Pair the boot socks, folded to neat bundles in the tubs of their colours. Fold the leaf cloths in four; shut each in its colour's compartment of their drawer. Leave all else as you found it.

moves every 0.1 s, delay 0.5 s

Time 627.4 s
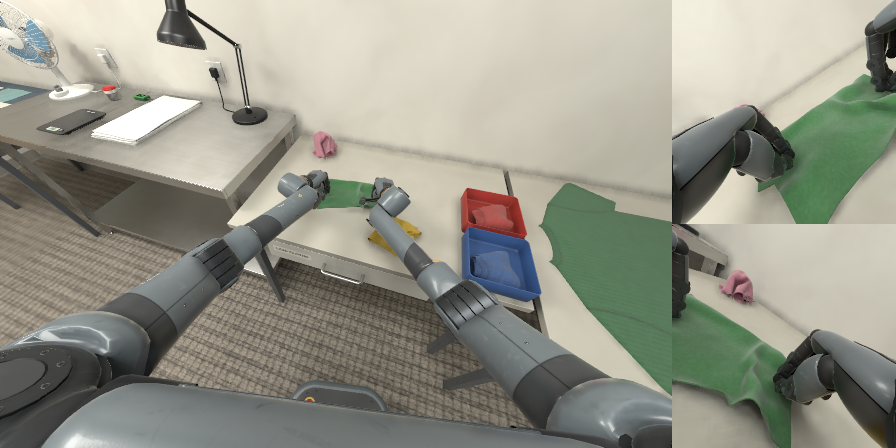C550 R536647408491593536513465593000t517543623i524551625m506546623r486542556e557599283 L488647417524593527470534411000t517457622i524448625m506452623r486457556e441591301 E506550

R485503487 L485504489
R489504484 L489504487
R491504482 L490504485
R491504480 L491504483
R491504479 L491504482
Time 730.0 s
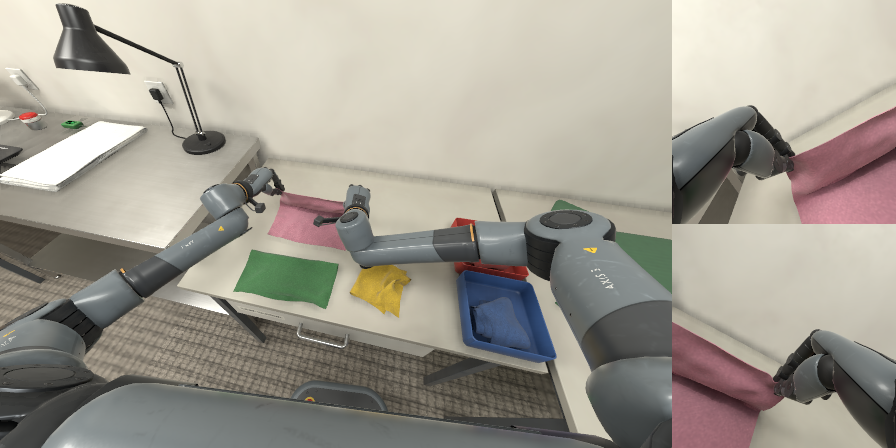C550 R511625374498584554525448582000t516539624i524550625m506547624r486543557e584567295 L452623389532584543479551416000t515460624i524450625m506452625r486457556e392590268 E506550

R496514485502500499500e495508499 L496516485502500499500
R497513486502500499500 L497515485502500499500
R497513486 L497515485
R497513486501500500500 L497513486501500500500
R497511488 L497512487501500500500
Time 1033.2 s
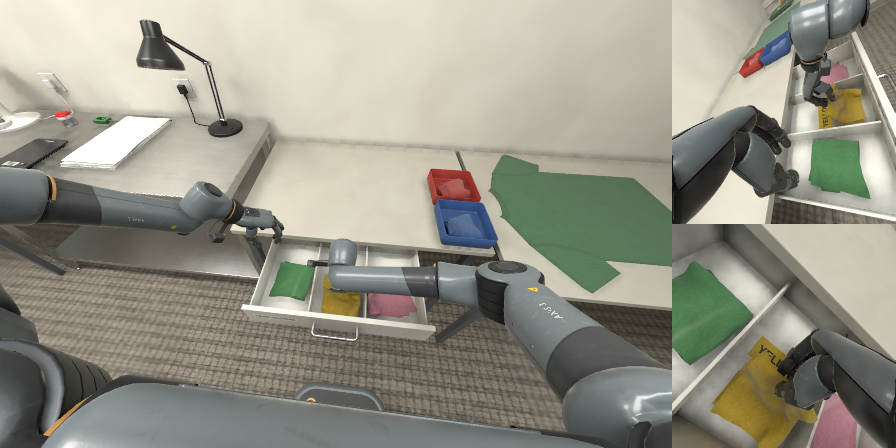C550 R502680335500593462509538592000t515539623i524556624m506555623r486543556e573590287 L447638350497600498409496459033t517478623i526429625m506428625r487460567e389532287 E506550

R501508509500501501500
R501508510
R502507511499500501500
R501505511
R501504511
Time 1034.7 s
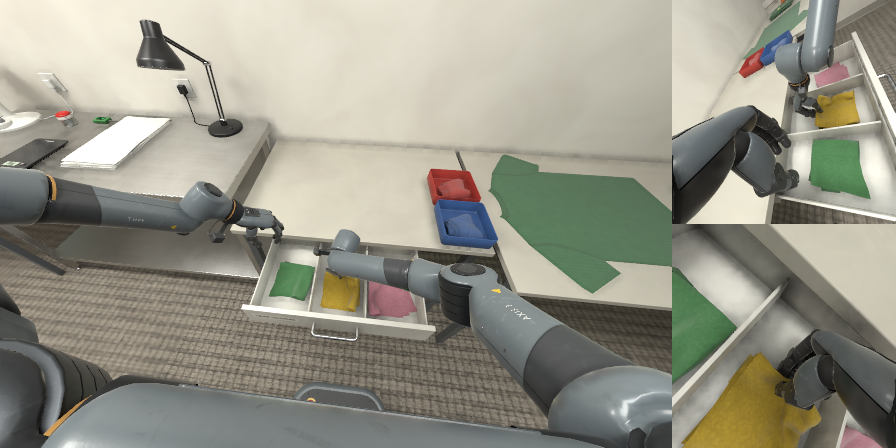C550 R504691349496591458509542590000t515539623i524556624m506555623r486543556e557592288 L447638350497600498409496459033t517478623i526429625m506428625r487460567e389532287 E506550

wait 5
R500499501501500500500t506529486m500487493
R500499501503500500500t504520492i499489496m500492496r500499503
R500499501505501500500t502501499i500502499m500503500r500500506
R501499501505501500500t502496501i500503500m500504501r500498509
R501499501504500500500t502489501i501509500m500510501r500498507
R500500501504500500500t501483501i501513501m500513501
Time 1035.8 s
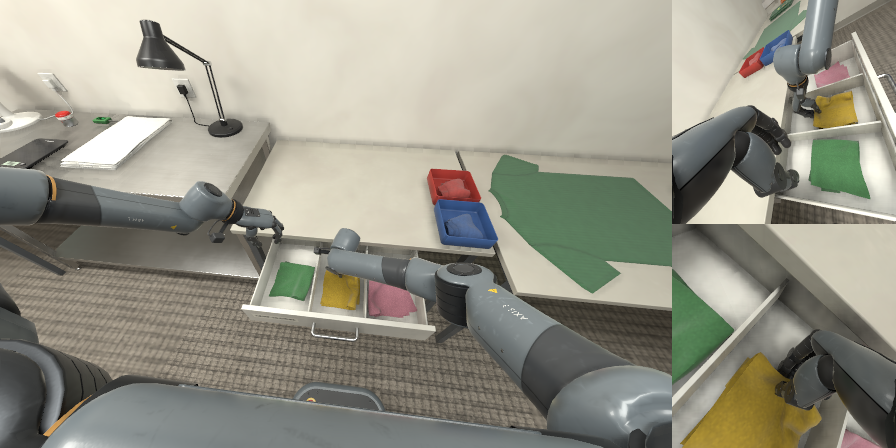C550 R504691350497591459509541591000t515539623i524556624m506555623r486543556e556592288 L447638350497600498409496459033t517478623i526429625m506428625r487460567e389532287 E506550

R499500501t500488500i501510500m500509500r500500502
R500500500501500500500t500495500i500504500m500504500
hold
hold
hold
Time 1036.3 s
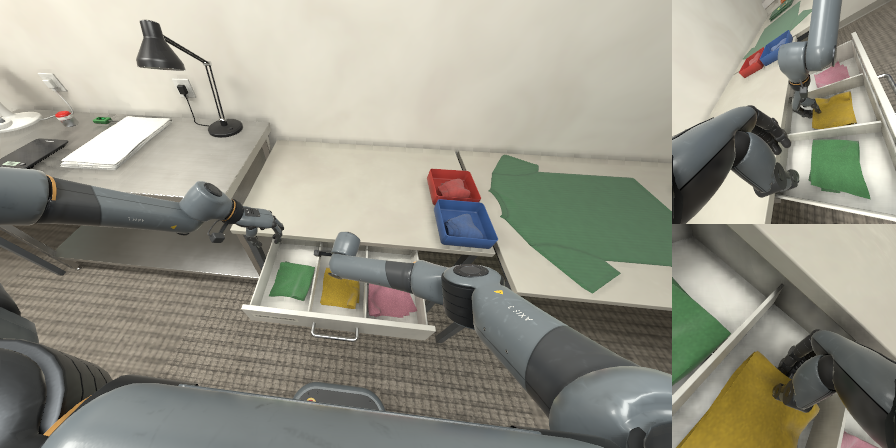C550 R504690351496594466510534593013t517532623i525562624m506563624r487540566e559593287 L447638350497600498409496459033t517478623i526429625m506428625r487460567e389532287 E506550

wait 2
R500497501502500500500e505495502
R501493501505500499500t500499500i500501500m500501500
R501489501507500499500
R500487500508500499500
R500485499508500499500
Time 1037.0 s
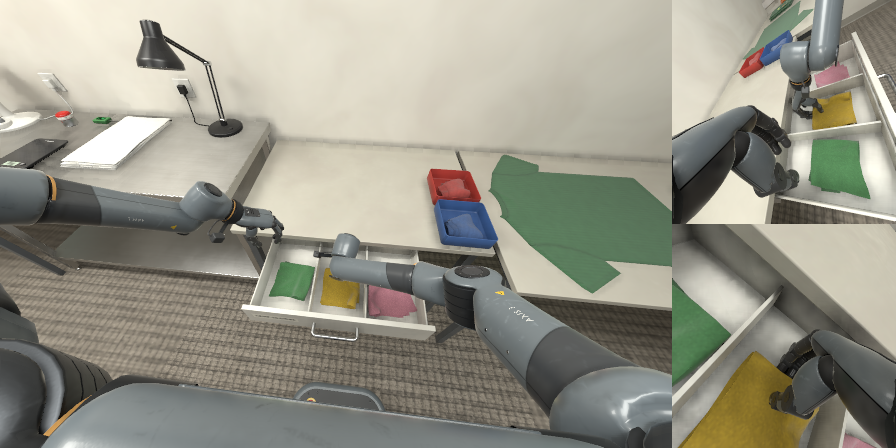C550 R504691351496595468510533594028t517524624i526569624m506569624r487540567e560593287 L447638350497600498409496459033t517478623i526429625m506428625r487460567e389532287 E506550

R500484497506500500500
R500484497505500500500
R500485497505500499500
R499485496504500499500
R499486495503500500500
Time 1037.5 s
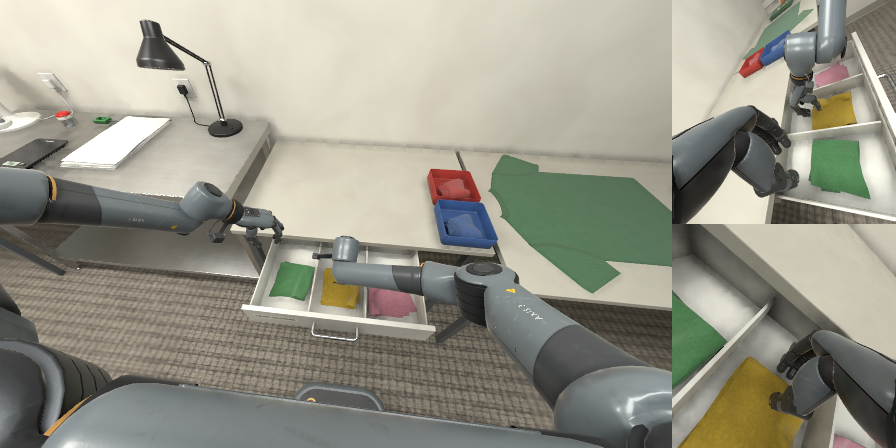C550 R504686352498598478510522597030t517524623i526570624m506570624r487540567e565592287 L447638350497600498409496459033t517478623i526429625m506428625r487460567e389532287 E506550

R500489496503500500500
R500493497
R500496499501500500500
hold
hold
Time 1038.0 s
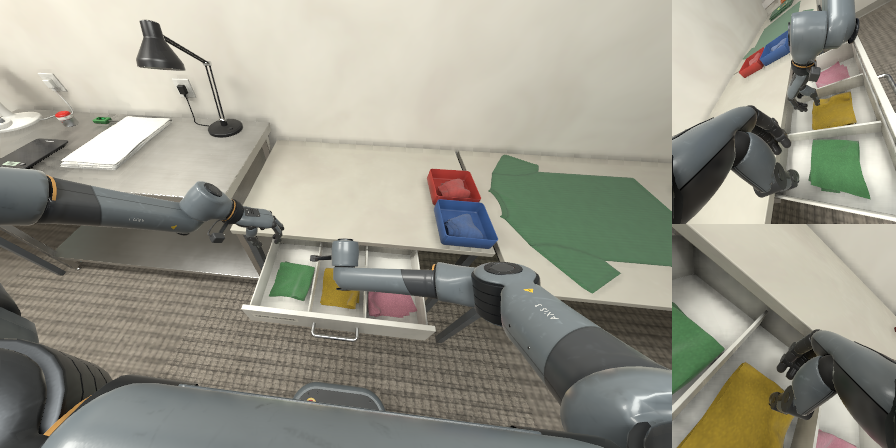C550 R504677350499599488510512599030t517524623i526570624m506570624r487540567e572590287 L447638350497600498409496459033t517478623i526429625m506428625r487460567e389532287 E506550

hold
R500490499501499500500e505494503 L503498498500497500500i500499500m500499500
R501479498503500499500e510490504 L506496496500494499500t500501500
R502470498505500499500 L509494494501492499500i500499500m500499500
R503465498506500499500 L512494491501490499500t500502500i500498500m500498500
R504464498507500499500 L516495490501489499500m500499500
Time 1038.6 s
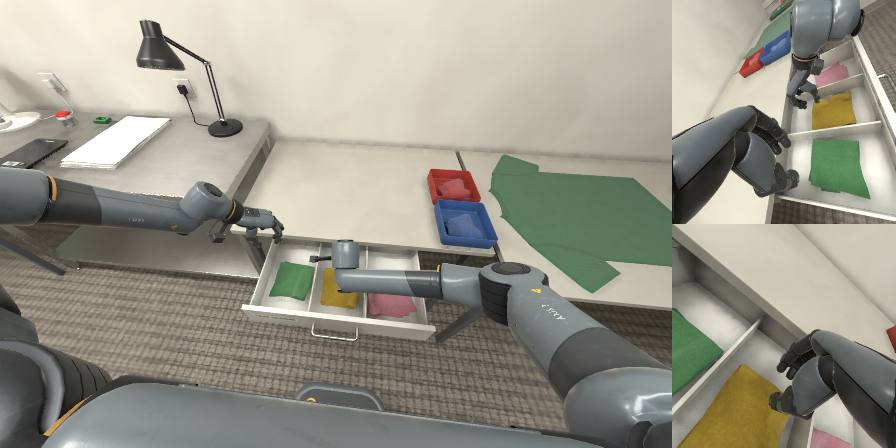C550 R504675350499600490510510599030t517524623i526570624m506570624r487540567e574590286 L447638350497600498409496459033t517478623i526429625m506428625r487460567e389532287 E506550

R505467498507500500500e516488500 L518497489501488499500m500499500
R509472498505499503500 L522498489501488499500
R514475497504498506500 L524500488500488499500t500501500m500499500
R521478496504498508500 L528501488500487500500
R528479495504498508500 L532501486500487500500t500501500i500499500m500499500
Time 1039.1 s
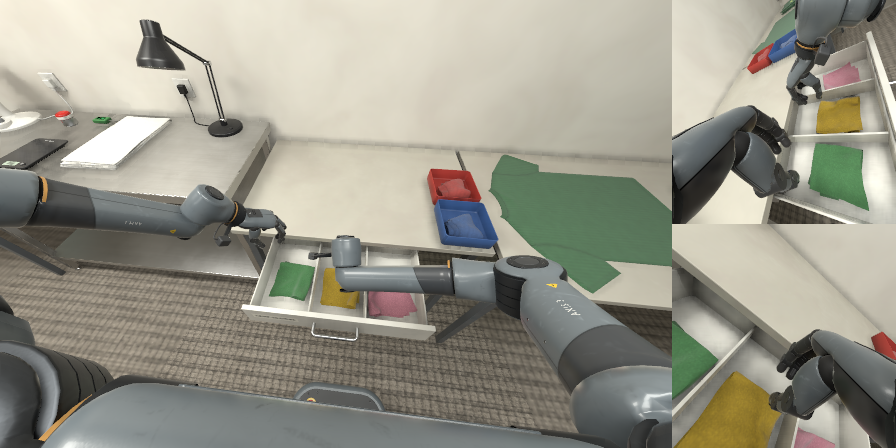C550 R504663349500600497510503599030t517524623i526570624m506570624r487540567e580585287 L451636347498600499414498448035t517479623i526427625m506427625r487460567e389529285 E506550

R534481494504498508500e539484477 L535501485501487500500e512506516
R537482495504498508500e539481473 L536502485500487500500t500501500e510514516
R538483495504498508500e537480469 L536502485500488500500e511520517
R539483495503498509500 L536502484500488500500t500501501i500499500m500499500e517519520
R539483495503498509500 L537503484501487500500
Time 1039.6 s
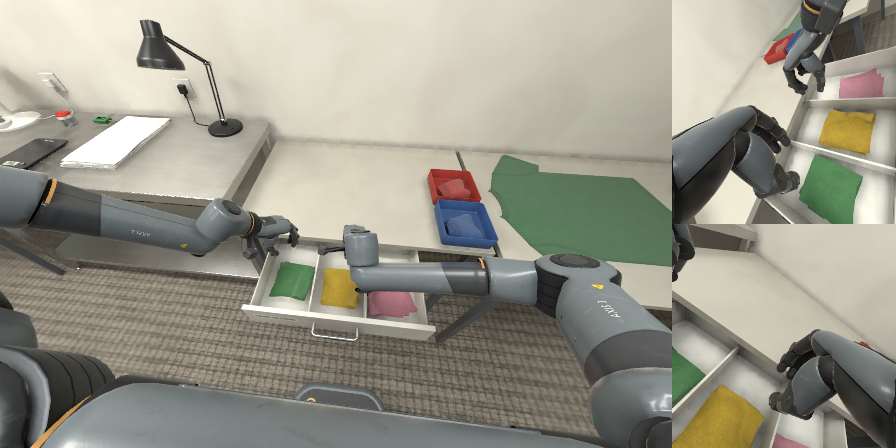C550 R510647348493599508508493599030t517524623i526570624m506570624r487540567e593580283 L463636341500600499429499430038t516480623i526426625m506426625r487460567e392527288 E506550

R538484494504498509500 L537504485501487500500t500501500
R534485495503498509500 L536503486500488500500
R531485496502498509500 L535504487499490501500e535512523
R529485497501497509500 L534505487499491501500e539512521
R529486497499496510500 L534506488499491500500e538514518
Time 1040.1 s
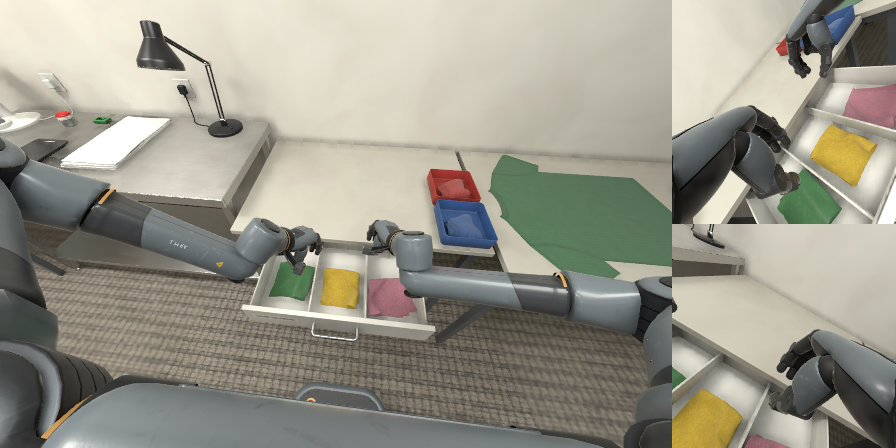C550 R529637345477596515506486599030t517524623i526570624m506570624r487540567e613570268 L482637333500600499447499415040t516481623i526425625m506425625r487460567e399534298 E506550

R528486496499496511500 L534507488499491500500
R528486495499497511500 L533509488499492500500
R527486495499497510500 L533509488499492500500
R526487496499496510500 L532510489499491500500t501501500i500499500m500499500e539520505
R526488496500496511500 L532512488499491500500e540518503
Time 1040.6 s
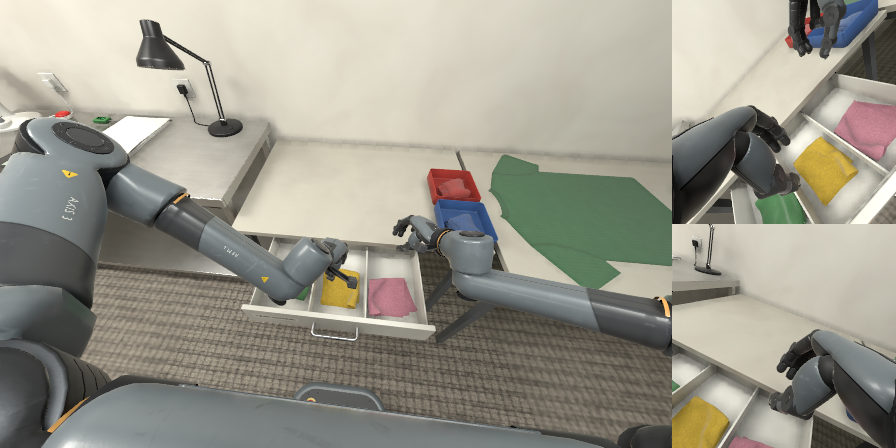C550 R547628343461590518504483598030t517524623i526570624m506570624r487540567e624559250 L501639325499600498467498406042t516482623i526424625m506424625r487460567e417542310 E506550

R525488496500497511500 L533512489499492500500
R524489495499497510500 L533513489499492501500
R523488496499496510500 L532514489499492501500
R520489496500496510500 L529513490499493500500
R517491496500497508500 L524511492499493499500e527514492
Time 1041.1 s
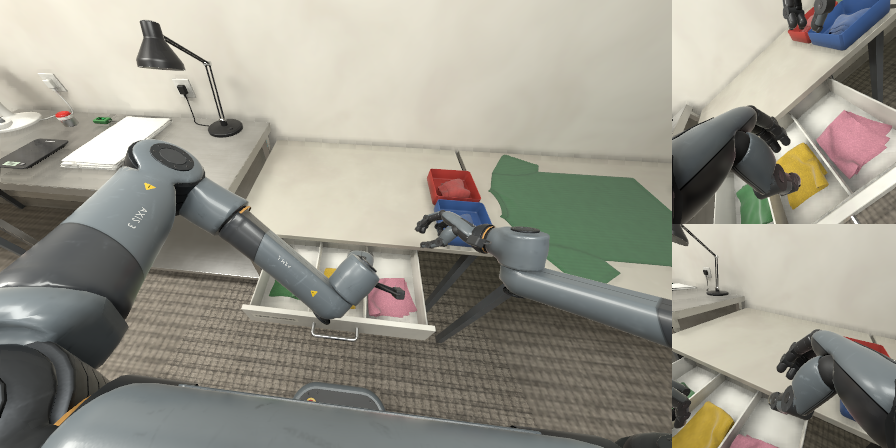C550 R561621340443581513501485599030t517524623i526570624m506570624r487540567e627551239 L519644319500600496483496402042t516483623i526424625m506424625r487460567e437553315 E506550

R514493497499498506500 L519509494499495500500
R510496498499499504500 L514507495500497500500
R505498499500499503500 L507504497500498500500
hold
R499500500500500500500
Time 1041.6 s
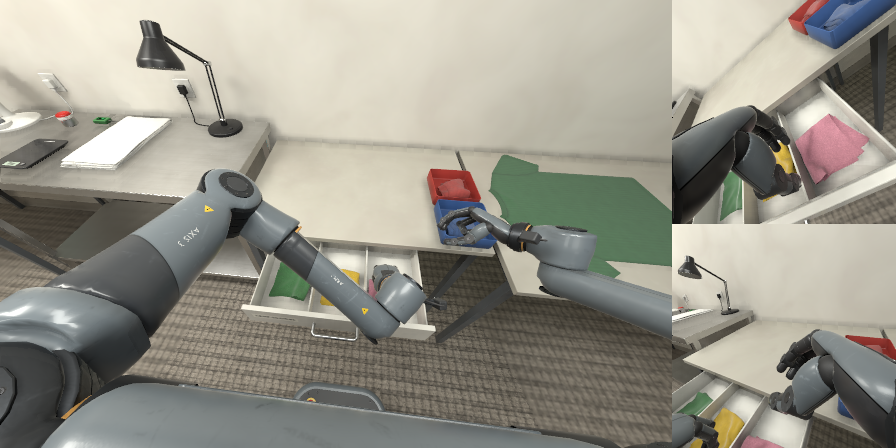C550 R573614338428569508497485599030t517524623i526570624m506570624r487540567e628548233 L536651313499600493498493400043t517483623i526423625m506423625r487460567e456564313 E506550

L500499500
hold
hold
hold
R500501499 L501500500
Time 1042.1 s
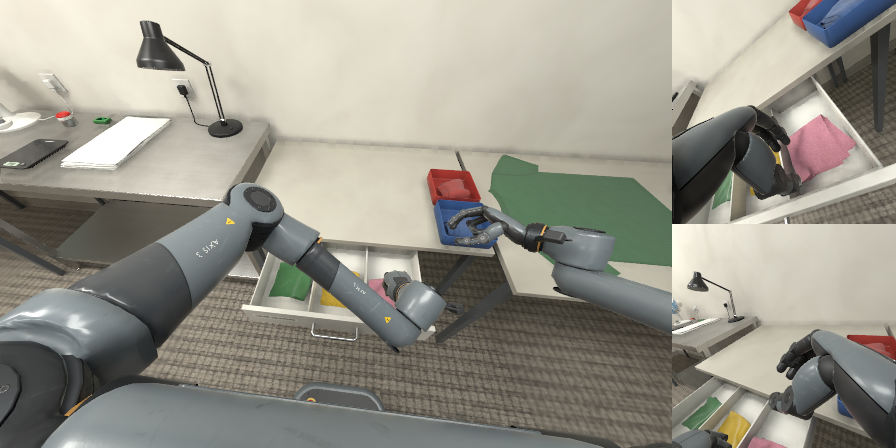C550 R578612337423564506495485599030t517524623i526570624m506570624r487540567e628548232 L542654311500600492504492400043t517483623i526423625m506423625r487460567e463568310 E506550

hold
R499500500
hold
hold
R500500500 B504500500
B516500500
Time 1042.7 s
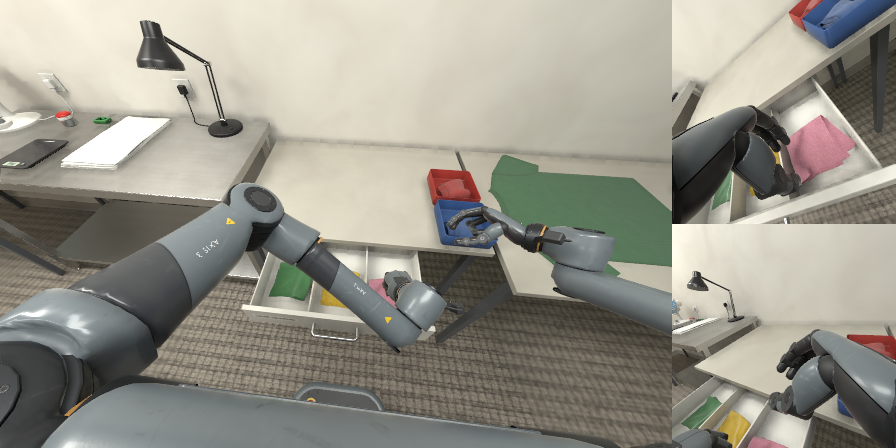C550 R578612336423564506496485599030t517524623i526570624m506570624r487540567e628548232 L543654311500600492504492400043t517483623i526423625m506423625r487460567e463568310 E506550

B531500500
B544500500
B552500500
B554500501
B548500500
B537500500
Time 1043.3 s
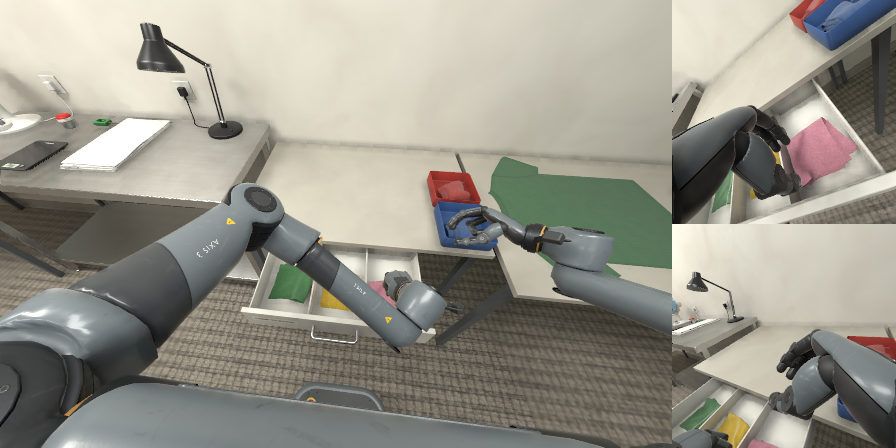C549 R578611337423564506496485599030t517524623i526570624m506570624r487540567e628548233 L543654312500600493504493400043t517483623i526423625m506423625r487460567e463568311 E506550

B522500500
hold
hold
hold
hold
